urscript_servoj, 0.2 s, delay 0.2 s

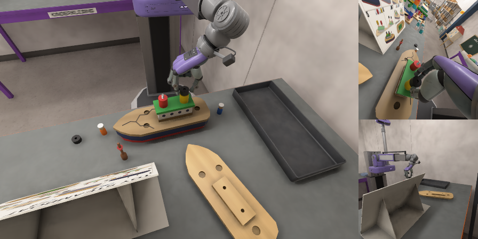R joints -12 88 145 -35 -98 105, 670 17 169, 1 1 -100, -10 -100 -1, 30, tips 15 25 122, 24 70 123, 7 69 122, -8 31 78, -18 32 70. Torso joints 709. Base. Camera 1102 -79 574, -61 11 -79, 17 99 1
servoj([-0.2014, 1.5429, 0.145, -0.6090, -1.7113, 1.8391])
rq_move(172)
set_thumb([0.015, 0.025, 0.122])
set_index([0.024, 0.070, 0.123])
set_middle([0.007, 0.069, 0.122])
set_ring([-0.008, 0.031, 0.078])
set_little([-0.018, 0.032, 0.070])
set_torso([0.709])
set_base([0.000, 0.000, 0.0000])

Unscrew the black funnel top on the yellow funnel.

servoj([-0.1650, 1.5444, 0.204, -0.4717, -2.0004, 2.2771])
rq_move(197)
set_thumb([0.015, 0.028, 0.122])
set_index([0.024, 0.064, 0.123])
set_middle([0.007, 0.067, 0.123])
set_little([-0.018, 0.032, 0.071])
set_base([0.000, 0.000, 0.0001])
